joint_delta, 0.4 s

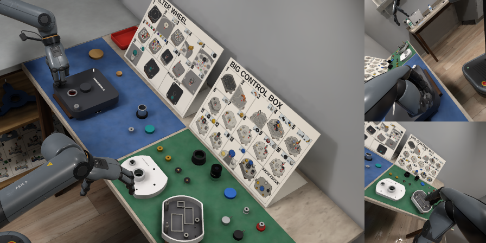R joints 77 120 -63 120 -78 60 -156, 465 -317 1095, 0 0 -100, 100 0 0, 96, tips 17 -13 122, 29 106 123, 6 107 125, -18 107 121. L joints -41 118 31 111 149 -55 -76, 441 329 928, 0 0 -100, -19 98 0, 10, tips 17 -31 123, 25 -60 125, 6 -56 124, -14 -43 56. Torso joints 599. Base. Camera 291 -1117 2180, 30 64 -71, 93 -35 8

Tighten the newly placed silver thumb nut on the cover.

L499502501499501498497506t500504500i500496500m500496500r500500500 B500500500
